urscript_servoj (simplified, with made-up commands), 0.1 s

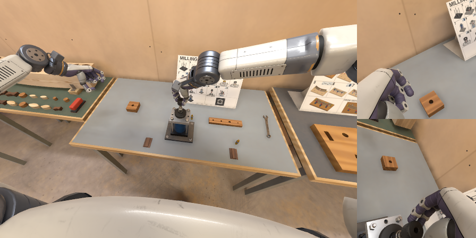R joints 112 19 -115 103 79 -40 49, 531 54 255, 0 0 -100, 71 71 0, 22, tips 15 27 124, 24 63 126, 6 64 125, -10 43 56, -22 42 51. L joints 82 77 -82 80 116 -56 -9, 570 454 257, -7 -39 -92, -99 17 0, 30, tips 16 -16 107, 16 -78 108, 6 -43 74, -10 -40 66, -22 -39 59. Torso joints 705. Camera 124 10 649, 61 8 -79, 13 -99 0
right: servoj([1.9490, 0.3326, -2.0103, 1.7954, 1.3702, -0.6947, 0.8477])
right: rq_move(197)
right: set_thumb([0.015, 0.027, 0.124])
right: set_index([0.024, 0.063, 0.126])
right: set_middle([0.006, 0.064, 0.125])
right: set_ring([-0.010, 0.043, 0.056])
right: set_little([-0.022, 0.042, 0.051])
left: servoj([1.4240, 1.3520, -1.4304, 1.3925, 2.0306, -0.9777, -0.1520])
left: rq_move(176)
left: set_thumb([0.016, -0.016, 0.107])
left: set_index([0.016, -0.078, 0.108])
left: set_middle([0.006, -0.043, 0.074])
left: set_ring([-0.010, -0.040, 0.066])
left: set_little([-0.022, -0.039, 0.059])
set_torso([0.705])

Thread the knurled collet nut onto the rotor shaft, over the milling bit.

right: servoj([1.9115, 0.3271, -2.0258, 1.7956, 1.3041, -0.6789, 0.8877])
right: rq_move(236)
right: set_thumb([0.016, 0.042, 0.120])
right: set_index([0.022, 0.054, 0.123])
right: set_middle([0.006, 0.058, 0.123])
right: set_ring([-0.010, 0.044, 0.055])
left: servoj([1.4239, 1.3529, -1.4302, 1.3933, 2.0309, -0.9775, -0.1523])
left: set_thumb([0.016, -0.015, 0.107])
left: set_little([-0.021, -0.039, 0.059])
